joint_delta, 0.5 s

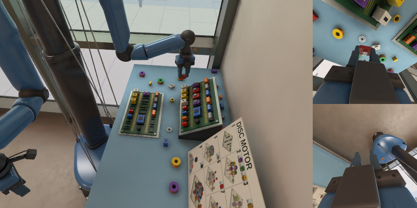R joints 40 -5 116 0 -112 50, 323 -419 114, 0 0 -100, -100 1 0, 30. L joints 45 -2 112 0 -110 -77, 317 455 104, 0 1 -100, -53 -85 0, 33. Torso joints 755. Base. Camera 817 -278 761, -49 50 -72, 72 70 0

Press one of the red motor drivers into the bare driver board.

L359414578501507567490 B500500500
